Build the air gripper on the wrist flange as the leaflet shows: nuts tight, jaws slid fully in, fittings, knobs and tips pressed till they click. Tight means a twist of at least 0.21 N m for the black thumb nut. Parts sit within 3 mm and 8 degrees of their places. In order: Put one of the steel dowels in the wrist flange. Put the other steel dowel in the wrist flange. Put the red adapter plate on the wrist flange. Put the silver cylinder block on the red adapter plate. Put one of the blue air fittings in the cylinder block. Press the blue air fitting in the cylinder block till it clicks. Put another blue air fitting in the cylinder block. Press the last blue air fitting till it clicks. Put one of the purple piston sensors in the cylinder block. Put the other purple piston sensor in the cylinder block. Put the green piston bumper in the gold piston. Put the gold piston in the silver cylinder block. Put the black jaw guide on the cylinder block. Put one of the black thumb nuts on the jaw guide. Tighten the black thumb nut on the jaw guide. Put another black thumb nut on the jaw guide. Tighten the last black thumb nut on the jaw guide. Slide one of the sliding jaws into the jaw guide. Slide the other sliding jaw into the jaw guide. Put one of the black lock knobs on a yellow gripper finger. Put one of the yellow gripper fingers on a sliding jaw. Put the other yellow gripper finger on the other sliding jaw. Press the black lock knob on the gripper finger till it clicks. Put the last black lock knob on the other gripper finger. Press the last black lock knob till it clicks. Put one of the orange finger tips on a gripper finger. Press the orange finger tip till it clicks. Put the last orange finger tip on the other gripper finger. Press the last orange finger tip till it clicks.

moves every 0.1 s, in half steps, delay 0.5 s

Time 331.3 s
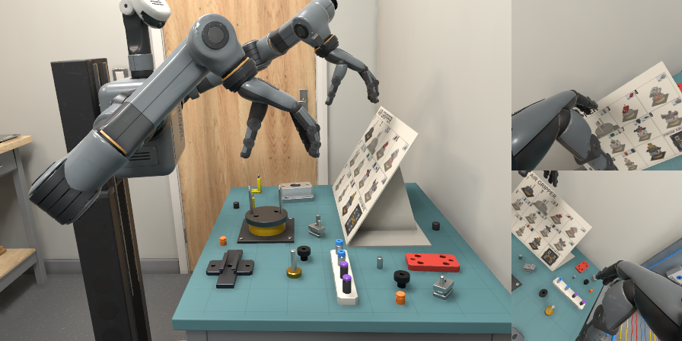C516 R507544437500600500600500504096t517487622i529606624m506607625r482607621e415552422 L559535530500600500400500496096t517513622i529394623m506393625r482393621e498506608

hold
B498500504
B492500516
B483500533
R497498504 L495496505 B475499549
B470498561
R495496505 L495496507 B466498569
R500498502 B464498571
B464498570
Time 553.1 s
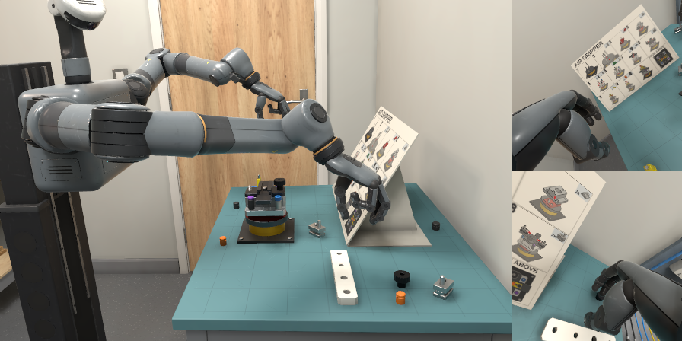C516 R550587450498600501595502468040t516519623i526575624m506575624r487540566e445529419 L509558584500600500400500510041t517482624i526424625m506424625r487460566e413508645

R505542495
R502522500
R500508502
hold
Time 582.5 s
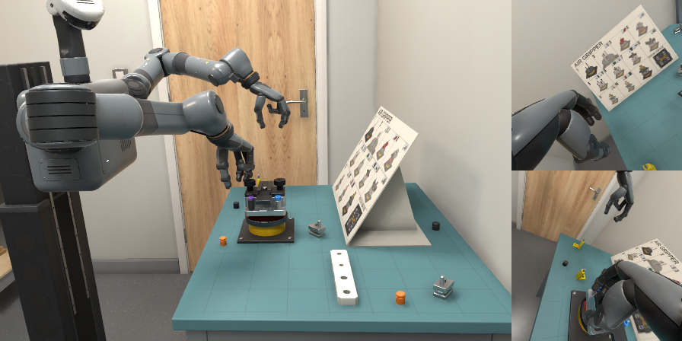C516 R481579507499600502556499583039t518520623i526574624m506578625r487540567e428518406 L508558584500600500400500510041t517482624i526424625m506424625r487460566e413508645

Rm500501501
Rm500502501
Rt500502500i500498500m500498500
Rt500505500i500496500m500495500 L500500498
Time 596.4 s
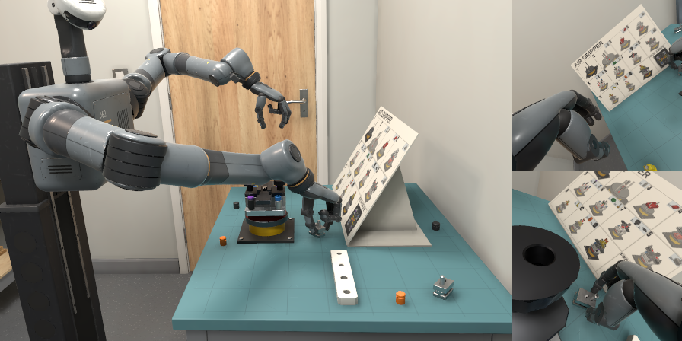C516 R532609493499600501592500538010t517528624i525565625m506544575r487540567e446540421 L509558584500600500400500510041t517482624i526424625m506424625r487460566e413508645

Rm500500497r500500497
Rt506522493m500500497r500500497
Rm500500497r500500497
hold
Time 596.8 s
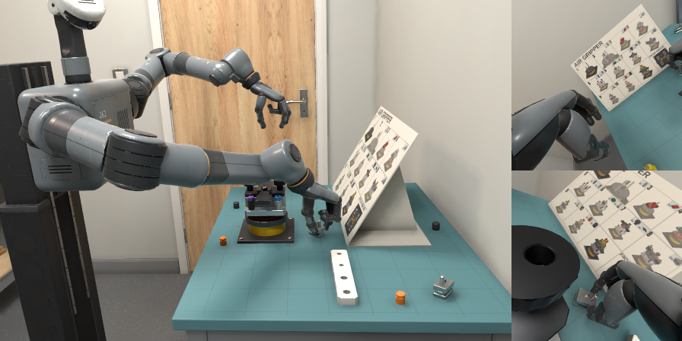C516 R532609493499600501592500538008t516529623i525563624m506544573r487541565e446540421 L509558584500600500400500510041t517482624i526424625m506424625r487460566e413508645

Rm500500497r500500497
R500492500
R500478500500502500500m500500497r500501498
R498458502500506500500e501474496
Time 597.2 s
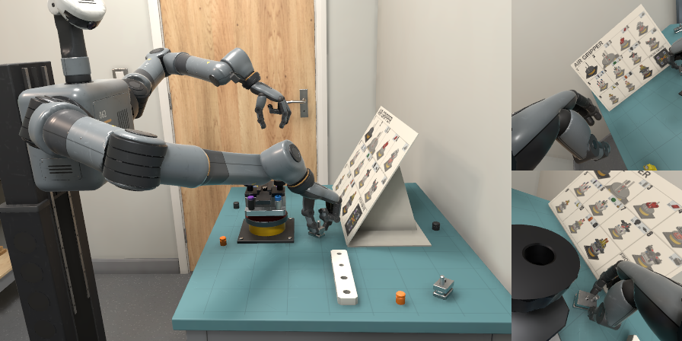C516 R532609493499600501593500538007t514530623i525562624m506544569r487541561e446540421 L509558584500600500400500510041t517482624i526424625m506424625r487460566e413508645

R498440502500510500500
R494422501500516500500t506522493m500501498r500501499
R490406498500524500500
R480398498500530500500
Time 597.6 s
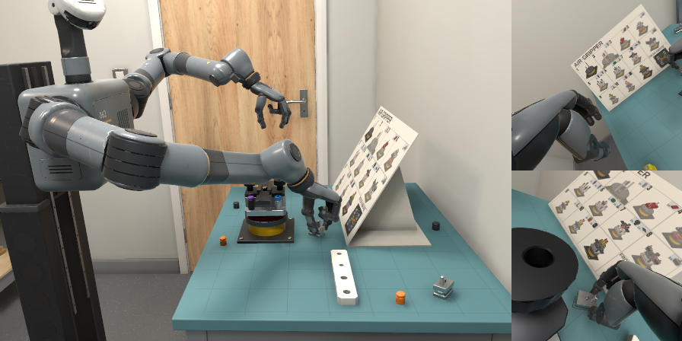C516 R532607493499600501593500538007t515530623i525562624m506544566r487541558e446539421 L509558584500600500400500510041t517482624i526424625m506424625r487460566e413508645

R472398496500534502500e493454493
R458406496500534502500t507522493e489450492
R442418492500536500500
R423442487498536500500
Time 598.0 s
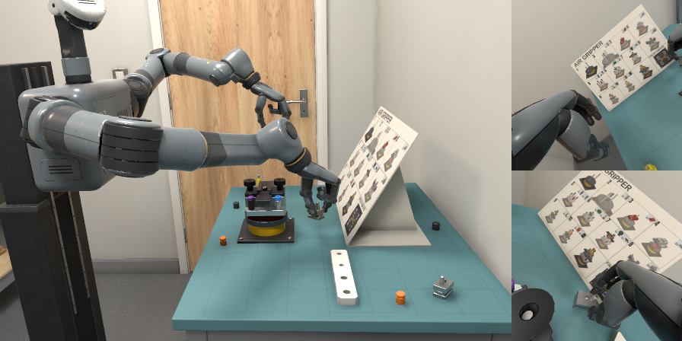C516 R531592493500600501597500526008t515530623i525563624m506545563r487542557e446532420 L509558584500600500400500510041t517482624i526424625m506424625r487460566e413508645

R407468483498536502500
R404494483500534502500
R407512483500530502500
R425526487500524502500e481500484
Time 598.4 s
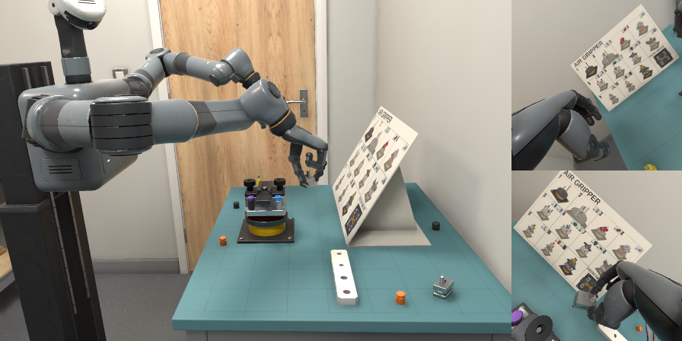C516 R523572492500600501600500501008t516530623i525563624m506545563r486542557e443523417 L509558584500600500400500510041t517482624i526424625m506424625r487460566e413508645

R453542493500516502500e491504492
R476546497498510502500e502514498
R492540498
R500526500500502502500
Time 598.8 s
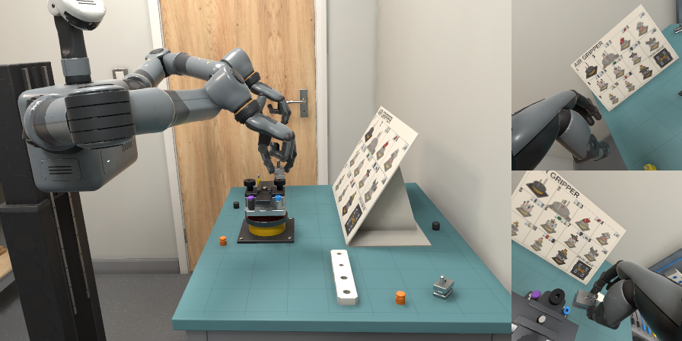C516 R503569489500600501597500476008t517530623i525563624m506545563r486542557e437520412 L509558584500600500400500510041t517482624i526424625m506424625r487460566e413508645

R500510500
hold
hold
hold
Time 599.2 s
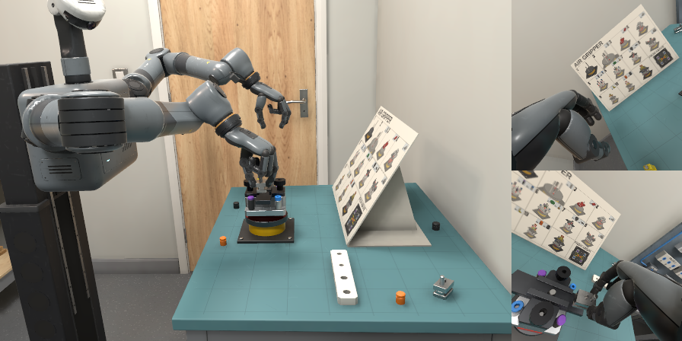C516 R496577488499600500595501468008t517529623i525563624m506545563r486542557e436522411 L509558584500600500400500510041t517482624i526424625m506424625r487460566e413508645

R500502498510504500500
R503506496518506500500
hold
R500500498504502499500
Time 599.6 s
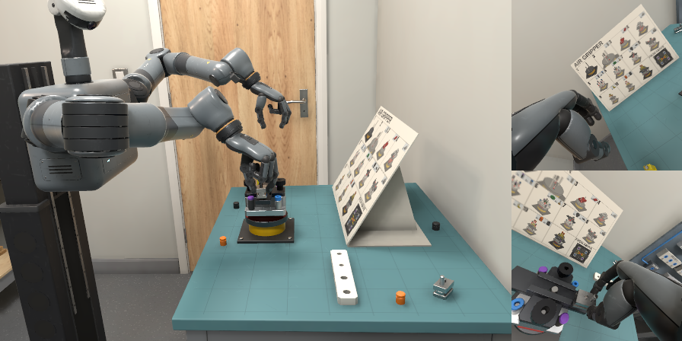C516 R496579488499600500595501468008t517529623i525563624m506545563r486542557e436523411 L509558584500600500400500510041t517482624i526424625m506424625r487460566e413508645

hold
R500498500
hold
R498500500502500500500
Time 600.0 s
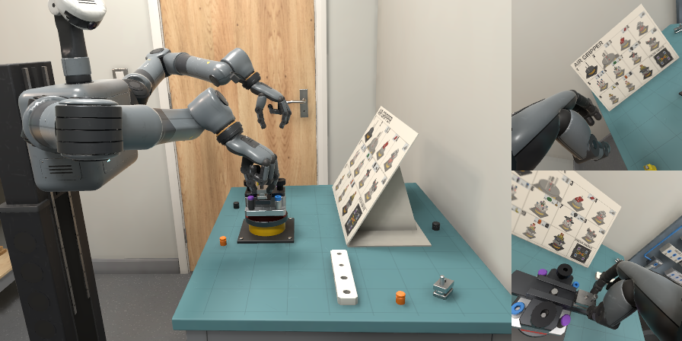C516 R497580487499600508594504466008t517529623i525563624m506545563r486542557e434524409 L509558584500600500400500510041t517482624i526424625m506424625r487460566e413508645

hold
R500504500502502500500
R500506500
hold
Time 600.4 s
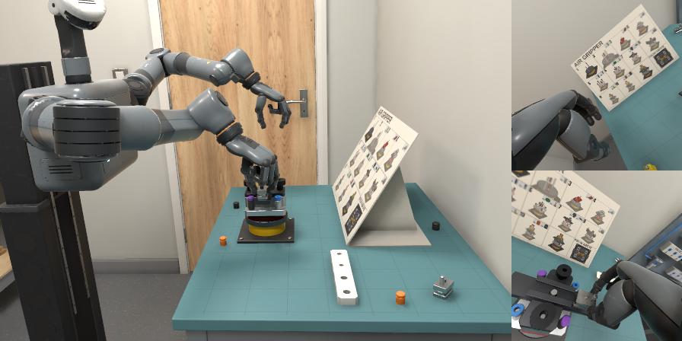C516 R497580487499600509594504465008t517529623i525563624m506545563r486542557e434524409 L509558584500600500400500510041t517482624i526424625m506424625r487460566e413508645

R500498500
hold
hold
hold
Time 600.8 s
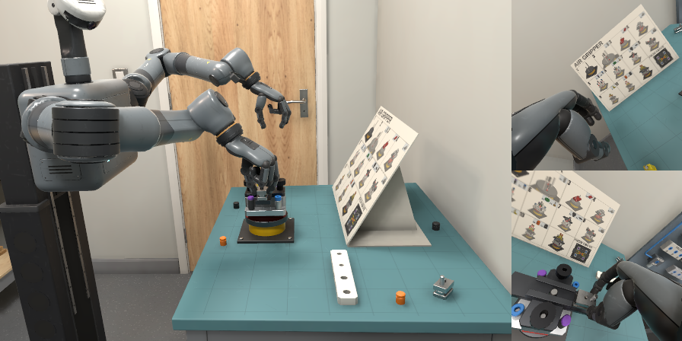C516 R497581487499599510593504464008t517529623i525563624m506545563r486542557e433525409 L509558584500600500400500510041t517482624i526424625m506424625r487460566e413508645

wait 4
R499498504
R498498508
R500498510
R502498511
R502498513
R500498512
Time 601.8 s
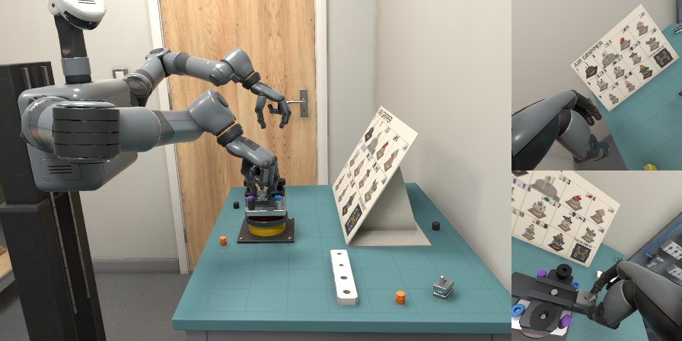C516 R497580488499599510593505464008t517530623i525563624m506545563r486542557e434525409 L509558584500600500400500510041t517482624i526424625m506424625r487460566e413508645

R500498512
R500500512
R500500512
R500498512
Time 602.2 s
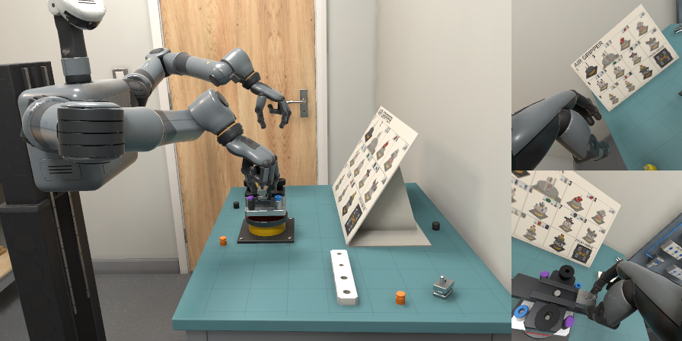C516 R497580490499599510593505464008t517530623i525563624m506545563r486542557e436525410 L509558584500600500400500510041t517482624i526424625m506424625r487460566e413508645

R500498512
R500498512
R500500512
R500500512
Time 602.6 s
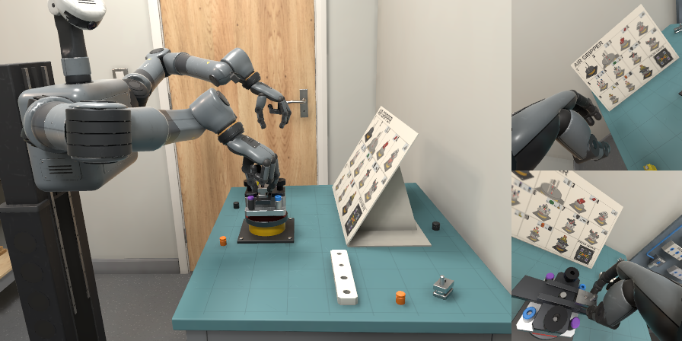C516 R497580492499600510593505464008t517530623i525563624m506545563r486542557e438526412 L509558584500600500400500510041t517482624i526424625m506424625r487460566e413508645

R500498512
R499500514t502519493i499480492
hold
hold
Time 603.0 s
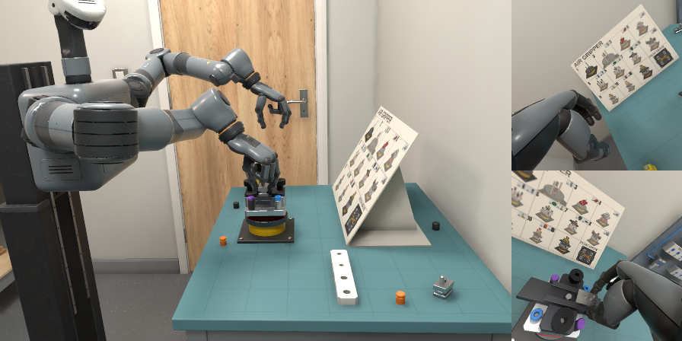C516 R497580495499599510593504464008t517530623i525563624m506545563r486542557e440526414 L509558584500600500400500510041t517482624i526424625m506424625r487460566e413508645

hold
R500498502500500500500
hold
hold
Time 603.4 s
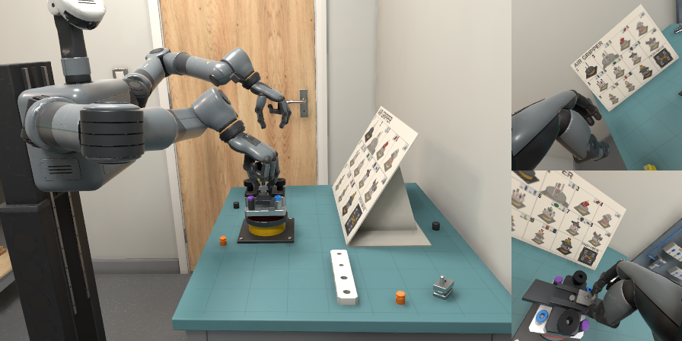C516 R498580496499600510593504464004t516533623i525561624m506545563r486542557e441527415 L509558584500600500400500510041t517482624i526424625m506424625r487460566e414508645

Rt506521493i498478491
R500498500500500500500
hold
Rt507522492i498477490
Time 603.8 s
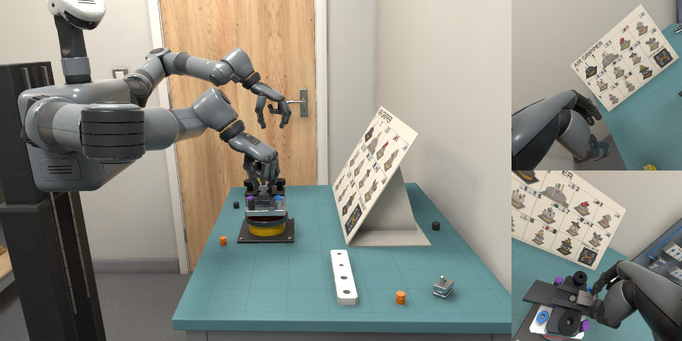C516 R498580496499600510593504463005t514531623i525562624m506545563r486542557e441526415 L509558584500600500400500510041t517482624i526424625m506424625r487460566e413508645

hold
hold
hold
Rt508523492
